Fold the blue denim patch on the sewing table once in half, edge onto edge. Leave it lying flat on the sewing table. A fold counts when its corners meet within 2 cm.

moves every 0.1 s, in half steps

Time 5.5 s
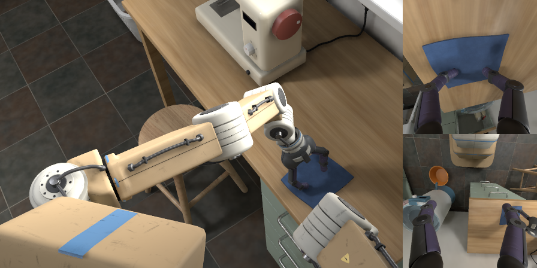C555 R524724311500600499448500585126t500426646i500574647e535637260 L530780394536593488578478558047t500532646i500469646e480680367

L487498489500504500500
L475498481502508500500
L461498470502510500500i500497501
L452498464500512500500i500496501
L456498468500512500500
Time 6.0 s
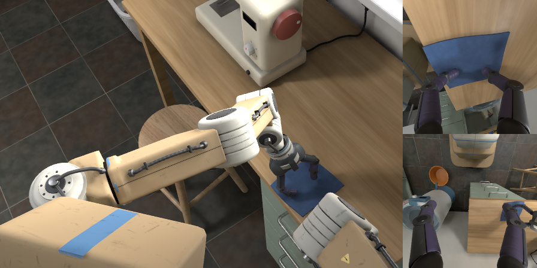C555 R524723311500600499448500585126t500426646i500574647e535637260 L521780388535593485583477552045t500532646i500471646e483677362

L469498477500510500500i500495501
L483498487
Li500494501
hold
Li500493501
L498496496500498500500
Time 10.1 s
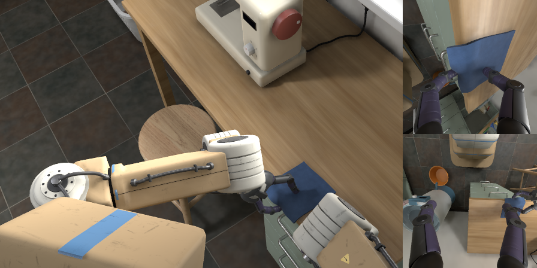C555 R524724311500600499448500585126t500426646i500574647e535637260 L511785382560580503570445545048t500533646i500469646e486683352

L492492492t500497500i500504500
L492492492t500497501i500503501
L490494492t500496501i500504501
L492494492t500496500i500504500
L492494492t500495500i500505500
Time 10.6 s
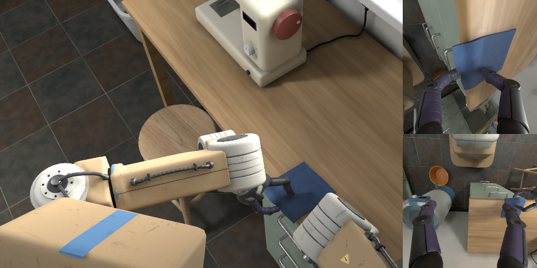C555 R524723311500600499448500585126t500426646i500574647e535637260 L508784380560580503570445545036t500527646i500474647e486682352

L494492494t500494500i500505500
L494492494t500497499i500504499
L494492494t500496500i500504500
L494494494t500497499i500504499
L496494496t500494499i500508498
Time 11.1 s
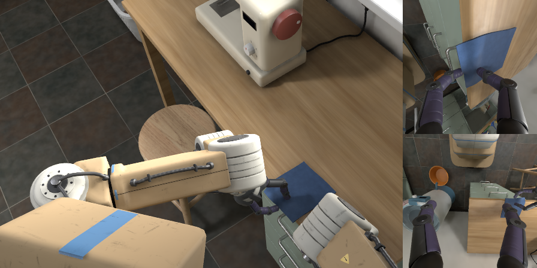C555 R524724311500600499448500585126t500426646i500574647e535637260 L507783379560580503570445545025t500521646i500480646e486682352

Lt500499500i500501500
Lt500497499i500505499
Lt500495499i500507498
hold
L500490500500502500500t500496499i500506498
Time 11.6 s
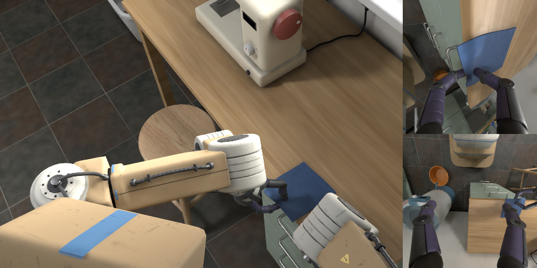C555 R524724311500600499448500585126t500426646i500574647e535637260 L507783379560580503570445545008t500514644i500489644e486682352

L502484502t500497499i500504499
L504482502t500498500i500502500
L504484500
L504490502t500498500i500502500
L504496502t500498500i500503500
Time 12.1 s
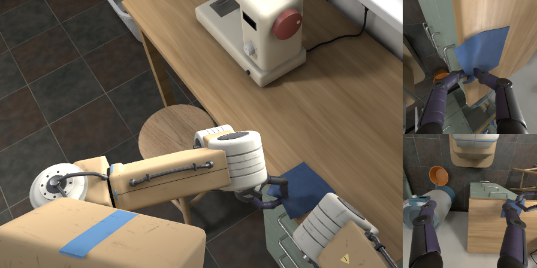C555 R524724311500600499448500585126t500426646i500574647e535637260 L508780380560580502571445545003t500511644i500492643e486680352

L502500500t500498500
L500502498t500498500i500503500
L496504496t500497499i500504499
L496504496t500496499
L496500496
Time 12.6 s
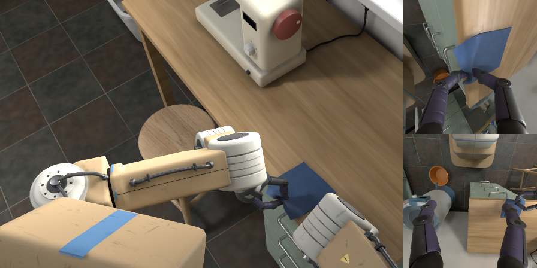C555 R524724311500600499448500585126t500426646i500574647e535637260 L508781380560580502571445545001t500510644i500493644e486681352

hold
Li500505498
hold
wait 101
L502486500496500504500
L504476502492500508500
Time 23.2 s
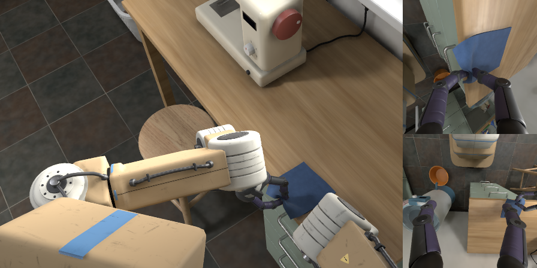C555 R524724311500600499448500585126t500426646i500574647e535637260 L508780380559581501572448546000t500510645i500493644e486680352

L510462506491500514500e502454506
L516454509489502519500e502444508
L527450515487502521500
L535456520487500521500
L545466526487500519500
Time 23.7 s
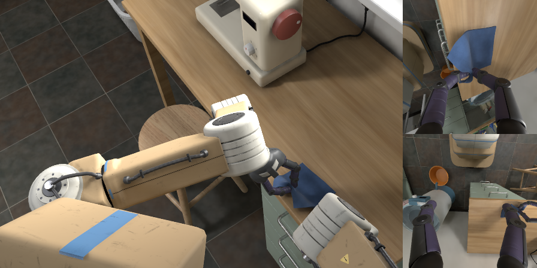C555 R524723311500600499448500585126t500426646i500574647e535637260 L515770384545589491579465550000t500510645i500493644e487668353

L549478530487500519500t500496499
L549494532489500519500
L545510530491500516500e480546553
L539526524493500512500i500506498e474564555
L529534517494500506500t500496498e466568552
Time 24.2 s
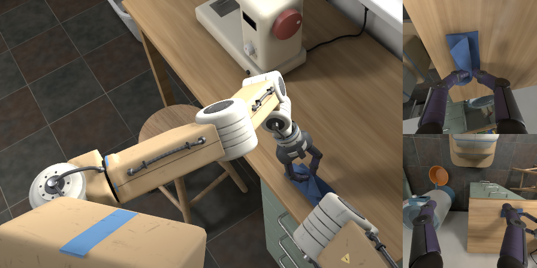C555 R524724311500600500448500585126t500426646i500574647e535637260 L527773392531594483583483553000t500510645i500492645e482674364

L521534511498500502500e468564544
L510528506e473552529
L504516500
hold
hold
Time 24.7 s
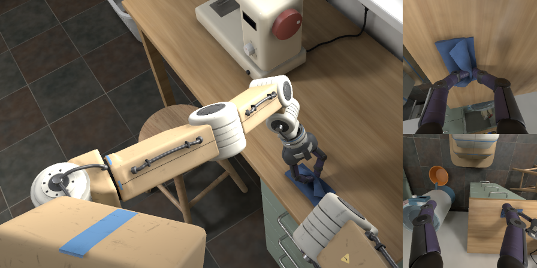C555 R524723311500600500448500585126t500426646i500574647e535637260 L529778393530594482583483553000t500510645i500493645e478684371

hold
hold
hold
L496496492
hold
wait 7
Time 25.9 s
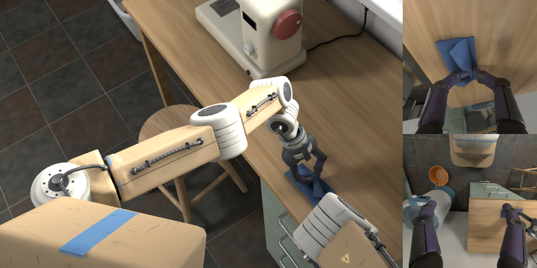C555 R524724311500600499448500585126t500426646i500574647e535637260 L529778393530594482583483553000t500510645i500493645e478684370

Le496514502
Le494522500
Le494526500
L496496496e494524500
Le494522498
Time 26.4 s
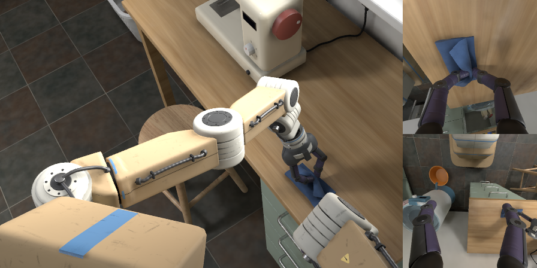C555 R524724311500600499448500585126t500426646i500574647e535637260 L529778393530594482583483553000t500510645i500493645e478688368

Le496520496
Le498518494
Le498518492
Le498518490
Le499520488
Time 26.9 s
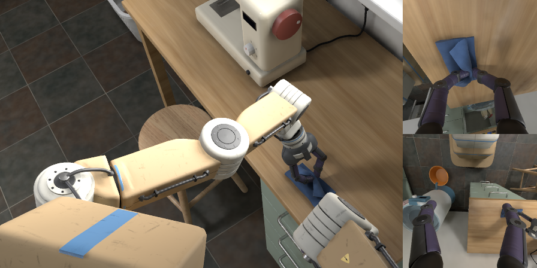C555 R524723311500600499448500585126t500426646i500574647e535637260 L529778393530594482583483553000t500510645i500493645e478693365

Le499524484
Le497526484
Le495528484
Le493532482
Le489534482
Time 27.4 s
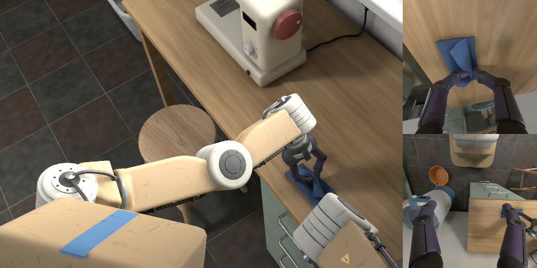C555 R524724311500600499448500585126t500426646i500574647e535637260 L529778393530594482583483553000t500510645i500493645e478700360

Le485536485
Le483540487
Le479542487
Le477540489
Le476536491
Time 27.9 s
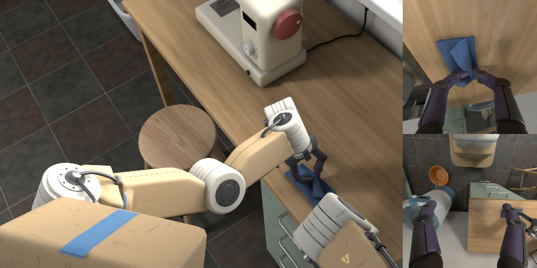C555 R524723311500600499448500585126t500426646i500574647e535637260 L529778393530594482583484553000t500510645i500493645e473711356

Lt500496499i500505498e480530493
Lt500503500i500498500
L498496498502500500500t500512501i500487501
L502496500t500515501i500483502
L506496502t500512501i500485502
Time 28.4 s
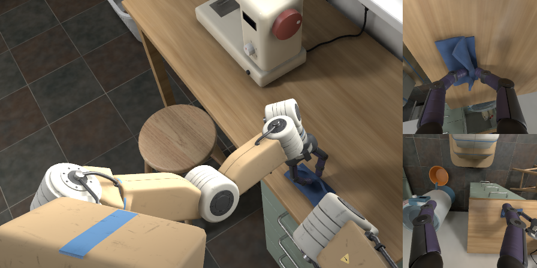C555 R524724311500600499448500585126t500426646i500574647e535637260 L529778393530594483584483552019t500519646i500484646e470715354

L510494506t500506500
L514492509i500496500
L519492511
L521490513
L521488513
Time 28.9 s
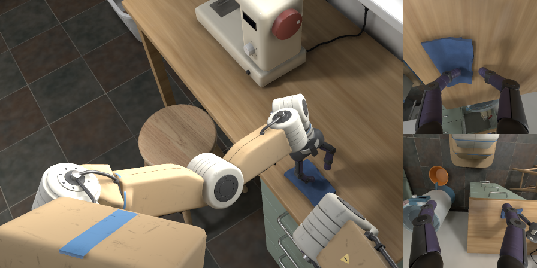C555 R524724311500600499448500585126t500426646i500574647e535637260 L534778396529594482584484552034t500525646i500475647e473708359

L521482511
L516476507
L508468500
L501458488
L493452474
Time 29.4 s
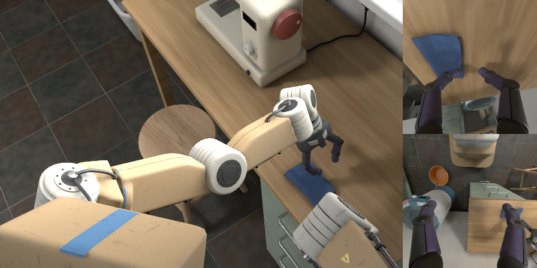C555 R524724311500600499448500585126t500426646i500574647e535637260 L538772398530594483583483552034t500525646i500475647e475703362

L482450465
L472454457e485540475
L466460456
L464470460
L473482471
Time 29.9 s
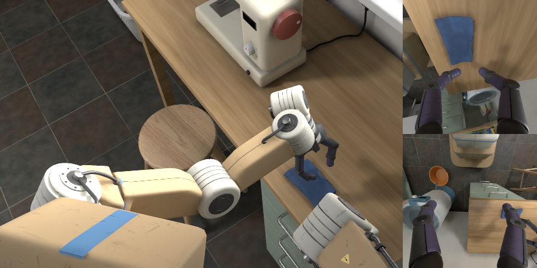C555 R524723311500600499448500585126t500426646i500574647e535637260 L533762389531594484583482552034t500525646i500475647e470714356

L481490481
L490494490
L496496494498500500500
hold
hold
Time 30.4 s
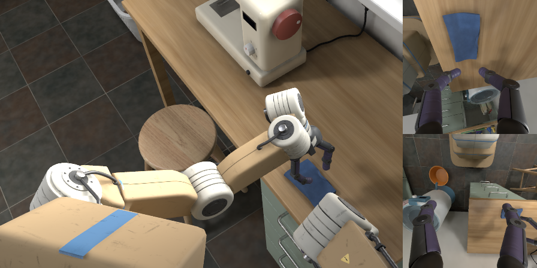C555 R524724311500600499448500585126t500426646i500574647e535637260 L530760386530594483583483553034t500525646i500475647e467716357

hold
hold
hold
hold
hold
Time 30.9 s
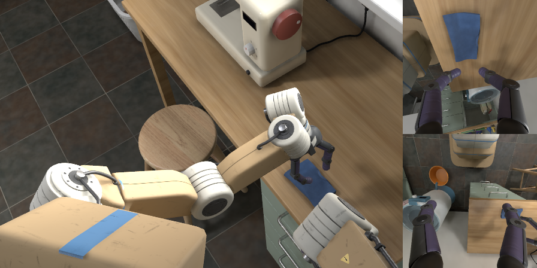C555 R524724311500600499448500585126t500426646i500574647e535637260 L530760386530594482583483553034t500525646i500475647e467716357

hold
hold
hold
hold
hold
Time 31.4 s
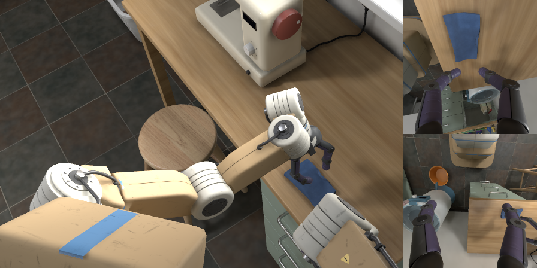C555 R524724311500600499448500585126t500426646i500574647e535637260 L530760386530594482583483553034t500525646i500475647e467716357

done
